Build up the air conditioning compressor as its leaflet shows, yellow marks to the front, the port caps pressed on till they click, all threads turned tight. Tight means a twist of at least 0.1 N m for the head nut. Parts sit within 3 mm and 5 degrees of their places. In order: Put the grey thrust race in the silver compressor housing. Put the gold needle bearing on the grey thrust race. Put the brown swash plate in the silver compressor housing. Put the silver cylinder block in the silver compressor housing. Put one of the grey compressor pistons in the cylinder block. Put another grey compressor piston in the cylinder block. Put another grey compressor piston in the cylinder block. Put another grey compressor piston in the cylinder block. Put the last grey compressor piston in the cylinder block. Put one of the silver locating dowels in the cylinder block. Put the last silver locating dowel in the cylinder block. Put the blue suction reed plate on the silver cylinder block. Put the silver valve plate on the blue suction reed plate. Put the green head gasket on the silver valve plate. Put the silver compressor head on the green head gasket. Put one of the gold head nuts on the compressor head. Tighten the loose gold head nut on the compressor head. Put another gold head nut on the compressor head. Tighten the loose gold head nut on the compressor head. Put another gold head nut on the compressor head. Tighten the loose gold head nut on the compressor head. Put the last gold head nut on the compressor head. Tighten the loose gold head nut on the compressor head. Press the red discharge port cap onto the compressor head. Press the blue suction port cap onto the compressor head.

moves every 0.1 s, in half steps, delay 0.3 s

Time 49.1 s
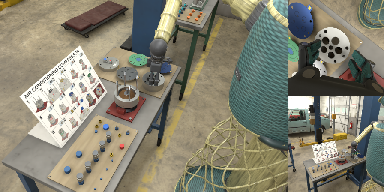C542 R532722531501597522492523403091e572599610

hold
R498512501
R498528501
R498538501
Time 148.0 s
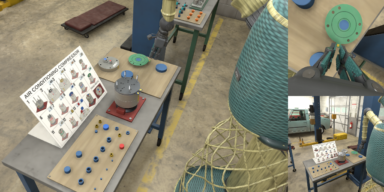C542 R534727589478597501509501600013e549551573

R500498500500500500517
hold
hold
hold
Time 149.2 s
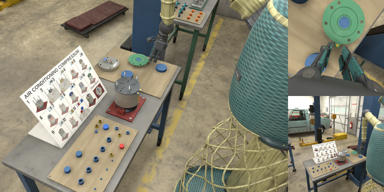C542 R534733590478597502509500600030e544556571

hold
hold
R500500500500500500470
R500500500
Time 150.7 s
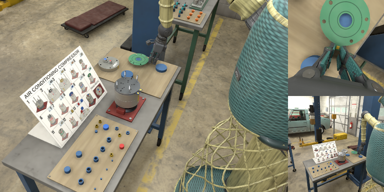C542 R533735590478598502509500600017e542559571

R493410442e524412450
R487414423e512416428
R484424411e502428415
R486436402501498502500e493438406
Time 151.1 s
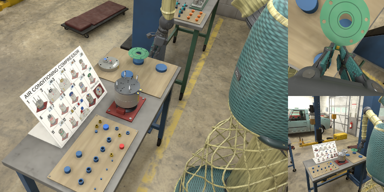C542 R533720585478597502509500600017e547547568

R484442396
R483450393
R484456388498500501500
R484462386
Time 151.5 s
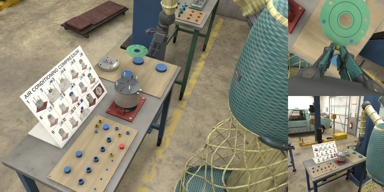C542 R529703562477597503508499600017e546527543

R482466387
R484472386
R483476384499498502500
R483478382e510484385
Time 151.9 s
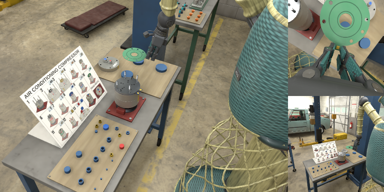C542 R525694538477597503509499600017e545519517

R483484384e512488393
R485490392e514494407
R486496404e512500422
R487504421e506506436
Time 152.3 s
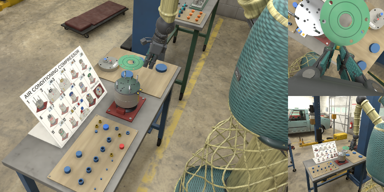C542 R522690515477597503508499600017e546516497

R490510441496498501500e497512451
R494514464e494514469
R497512482e491514482
R498506494e494508491
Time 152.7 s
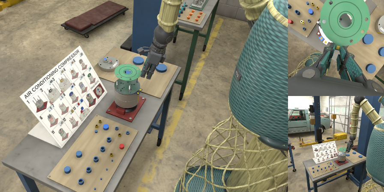C542 R519690496477597503508499600017e548515477

Re499504496
hold
hold
R499494498
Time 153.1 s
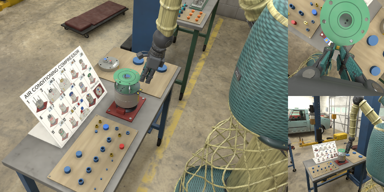C542 R519692492477597501507500600017e547518473

R498492492501500502500
R493492481
R488494470
R484496463
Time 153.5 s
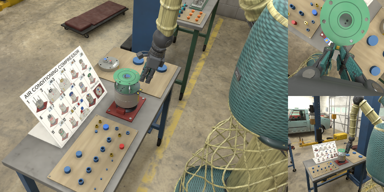C542 R519691492477597502507500600017e547518473

R486498464
R491498475
R494498485
hold
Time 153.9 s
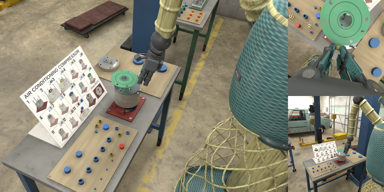C542 R516691486476597502507500600017e549517469

hold
hold
hold
hold
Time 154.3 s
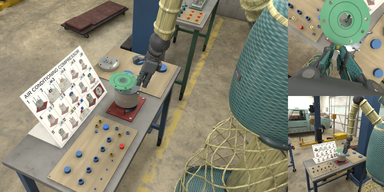C542 R515691483476597502507500600017e550517467

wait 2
R504500507
R510500514
R516500527
R520500536500502500500
R520502536
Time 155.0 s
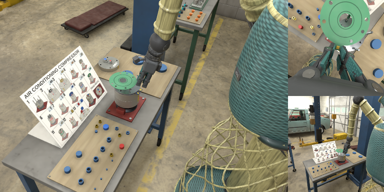C542 R515691483476597502507500600017e550517467

R515502531
R509504518
R504504507
R502502501
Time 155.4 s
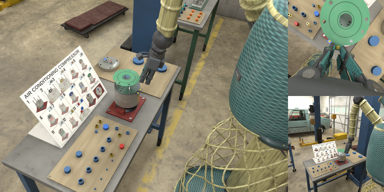C542 R519691490477597502508500600017e548517471

hold
hold
hold
R499506498
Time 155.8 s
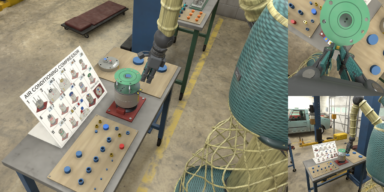C542 R520692493477597502508500600017e547518471

R497514497499500502500
R497520497
R499524498
R500534500
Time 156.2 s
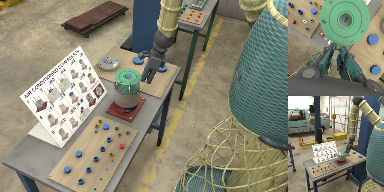C542 R520693493477597502508500600017e547519471

R500544500
R501534502
R501520502
R500508500
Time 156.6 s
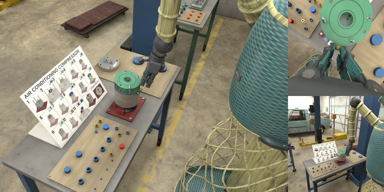C542 R519701492476597501508501600017e539528466

R500502500
hold
hold
R500500500
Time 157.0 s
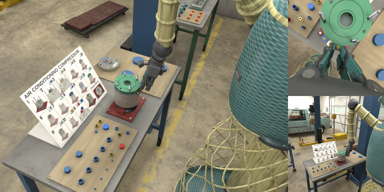C542 R520704493476597501508501600017e537531465

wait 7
R500500500500500500510
R500500500500500500509
hold
hold
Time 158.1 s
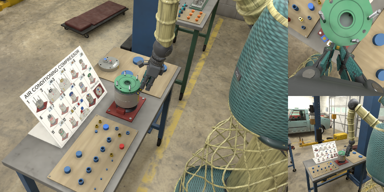C542 R519704493476597501508501600017e537531465

hold
hold
R500484500500500500540
R499466502500500500540
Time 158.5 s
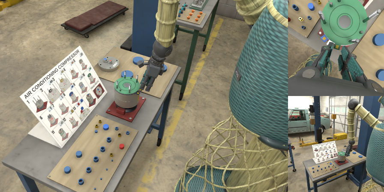C542 R519704493476597501508501600026e537531465

R495440514499496498539
R491422529499492498500
R483434550499486498500
R475456567501480496500
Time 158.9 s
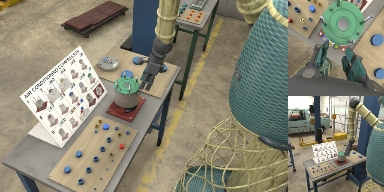C542 R519699493476597501507501600063e540527467

R468474573501478496500
R466492572501478496500
R469504569501478496500
R469508569503476495500
